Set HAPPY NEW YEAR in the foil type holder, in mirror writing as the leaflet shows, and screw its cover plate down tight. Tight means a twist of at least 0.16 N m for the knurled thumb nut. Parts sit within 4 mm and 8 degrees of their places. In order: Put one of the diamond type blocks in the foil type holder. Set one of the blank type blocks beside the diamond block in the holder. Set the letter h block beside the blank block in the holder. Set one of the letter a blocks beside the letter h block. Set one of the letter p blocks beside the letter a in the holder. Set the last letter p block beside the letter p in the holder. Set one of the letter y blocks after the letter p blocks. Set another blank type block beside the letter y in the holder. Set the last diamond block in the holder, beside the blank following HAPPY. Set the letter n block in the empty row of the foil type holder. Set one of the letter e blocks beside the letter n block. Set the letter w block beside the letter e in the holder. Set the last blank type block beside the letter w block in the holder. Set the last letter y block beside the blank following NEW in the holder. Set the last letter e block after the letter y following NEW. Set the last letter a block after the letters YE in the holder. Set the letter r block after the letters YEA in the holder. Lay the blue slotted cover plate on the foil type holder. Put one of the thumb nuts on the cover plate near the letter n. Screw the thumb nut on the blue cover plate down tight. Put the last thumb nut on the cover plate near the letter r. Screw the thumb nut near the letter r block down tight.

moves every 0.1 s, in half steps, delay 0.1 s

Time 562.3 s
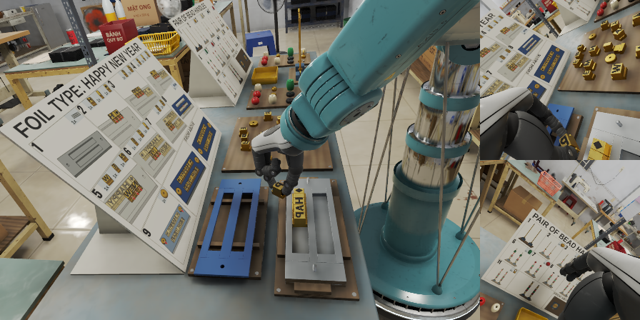C535 R521517487500600500407500537096t515488623i521606624m504606625e588517508 L509584347500600500575500434006t515468624i516440625m507456565e558478304

L504500488500488500500
L504498488500488500500
L504500488500488500500
L504500488500488500500t501493498i500505499m500500499
L504500488500488500500
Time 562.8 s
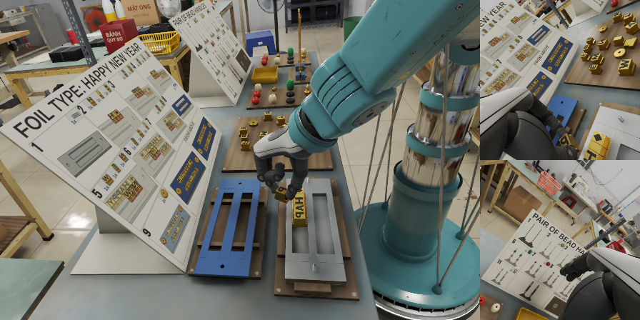C535 R521517487500600500407500537096t515488623i521606624m504606625e588517508 L510584344500600500582500443006t515468624i516440625m507456565e559477303

L504500488500488500500
L504500488500488500500
L504500488500488500500
L506500489500488500500
L506500489500488500500
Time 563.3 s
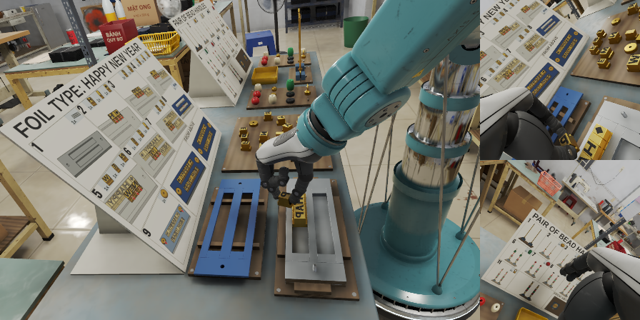C535 R521517487500600500407500537096t515488623i521606624m504606625e588517508 L511584340500600500589500454006t515467624i515439626m507456565e560475302

L506500489500488500500
L506502489500488500500
L504500488500488500500
L504500488500488500500
L504500488500488500500
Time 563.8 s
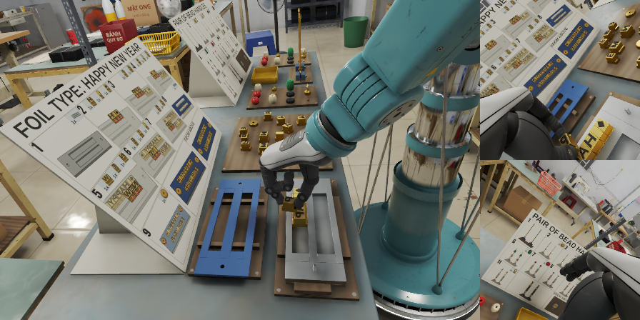C535 R521517487500600500407500537096t515488623i521606624m504606625e588517508 L513584337500600500593501464006t515467624i515439626m507456565e560474302

L507500488500488500500
L505498486500488500500
L506500489500488500500
L503500490500488500500
L503500490500488500500
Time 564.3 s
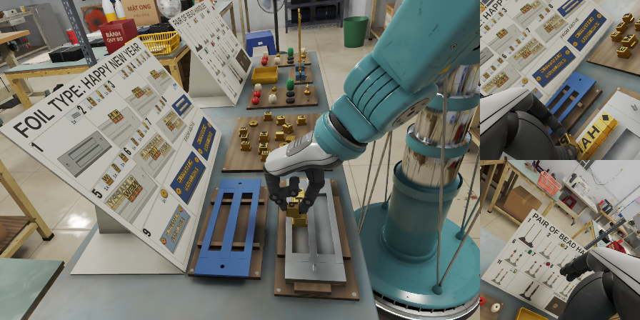C535 R521517487500600500407500537096t515488623i521606624m504606625e588517508 L514584334500600500597501475006t515467624i515439626m507456565e560473302

L504500488500488500500
L506502489500488500500
L506502489498488499500t500495499i501507498
L504502491498488499500
L503504492500490500500
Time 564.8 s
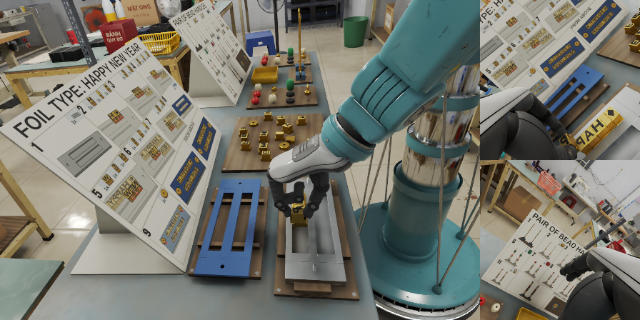C535 R521517487500600500407500537096t515488623i521606624m504606625e588517508 L515585331500600500599500486006t515468624i515439625m507456565e560472302

L504508495500494500500
L502510497
L500508500
L497506500
L498504499
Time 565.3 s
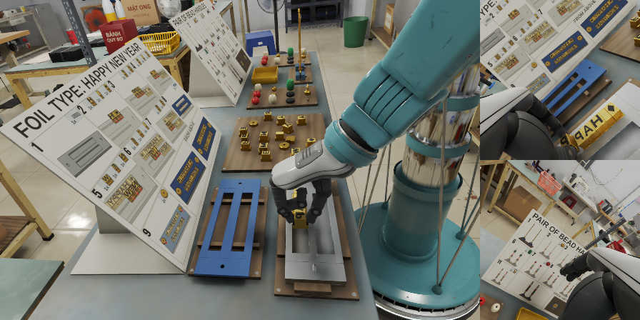C535 R521517487500600500407500537096t515488623i521606624m504606625e588517508 L516587331500600500599500488006t515468624i515439625m507456565e561475302

hold
L500502500
hold
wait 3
L500500503
L500500503499500502500
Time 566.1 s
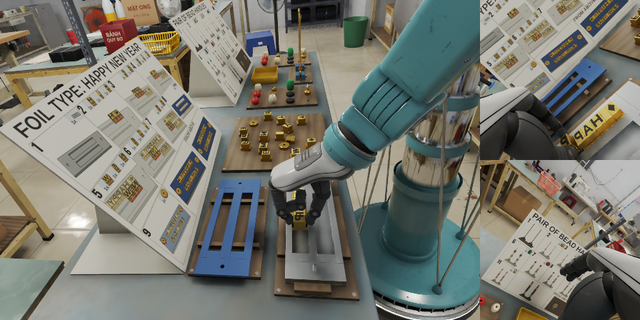C535 R521517487500600500407500537096t515488623i521606624m504606625e588517508 L515587331500600500599500488006t515468624i515439625m507456565e561475302

L502502504498502503500
hold
L500504503
hold
hold
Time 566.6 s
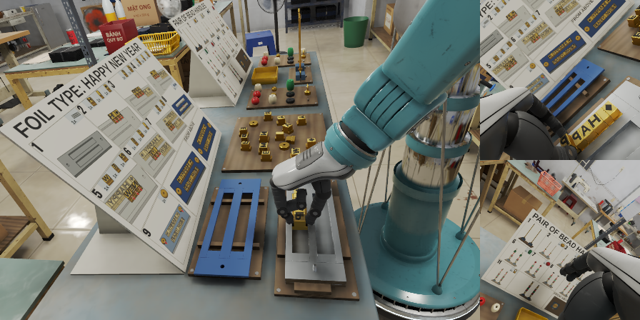C535 R521517487500600500407500537096t515488623i521606624m504606625e588517508 L515588331499600499599501487006t515468624i515439625m507456565e561477302

hold
hold
L500500500
L501502498
L501504498
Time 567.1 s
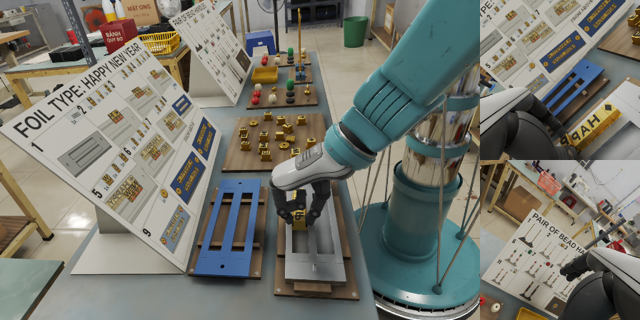C535 R521517487500600500407500537096t515488623i521606624m504606625e588517508 L515588331499600499599501487006t515468624i515439625m507456565e561477302

L502506501
L499506502
L500504500
L502504501
hold
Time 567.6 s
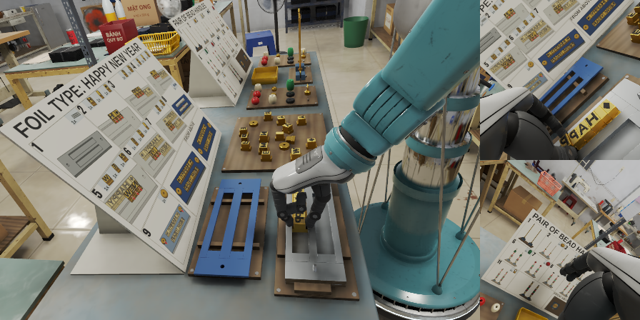C535 R521517487500600500407500537096t515488623i521606624m504606625e588517508 L516589331499600499599501487006t515468624i515439625m507456565e562478302

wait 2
Lt500497499i501503499
Lt501500500i500501500
Lt500501500i500499500
Lt500502500i500498500
Lt500502500i500498500
Lt500503500i500497500
